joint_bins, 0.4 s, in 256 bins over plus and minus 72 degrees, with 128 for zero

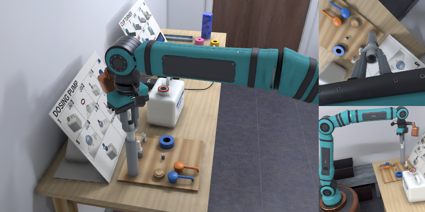R joints -10 9 84 0 87 32, 741 117 214, 0 0 -100, 38 93 0, 24. Camera 297 756 815, 39 -72 -57, -88 -47 -1

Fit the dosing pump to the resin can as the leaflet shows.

128 129 115 128 139 128 39
